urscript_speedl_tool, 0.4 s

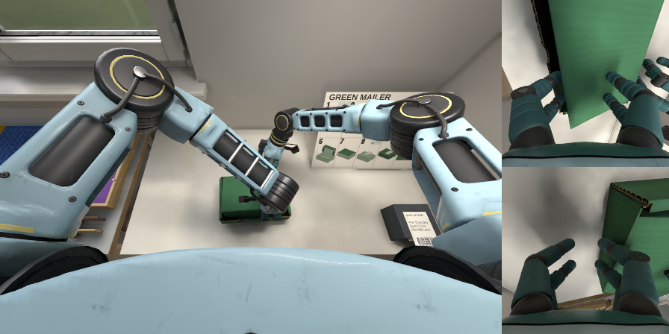R 48 633 339, -30 93 -20, 5 -20 -98, 31, tips 18 -22 131, 19 25 132, -19 23 131, -19 -23 131. L 58 592 185, 0 98 21, -5 -21 98, 58, tips 19 36 130, 19 -38 131, -19 -37 131, -19 37 131. Base. Head 0 62. Camera 1472, 0 88 47, 100 0 0

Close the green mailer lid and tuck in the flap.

speedl(in_tool([0.000, 0.000, 0.000, 0.00, 0.00, 0.00]), a=5) # right
rq_move(179) # right
set_thumb([0.000, 0.000, 0.000]) # right
set_index([0.000, -0.006, -0.001]) # right
set_middle([0.000, 0.000, 0.000]) # right
set_ring([0.000, 0.000, 0.000]) # right
speedl(in_tool([0.001, -0.018, 0.028, 0.70, -0.01, 0.00]), a=5) # left
rq_move(109) # left
set_thumb([0.000, 0.012, 0.000]) # left
set_index([0.000, -0.012, 0.000]) # left
set_middle([0.000, -0.012, 0.000]) # left
set_ring([0.000, 0.012, 0.000]) # left
set_base([0.000, 0.000, 0.000])
set_head([0.00, 0.00])
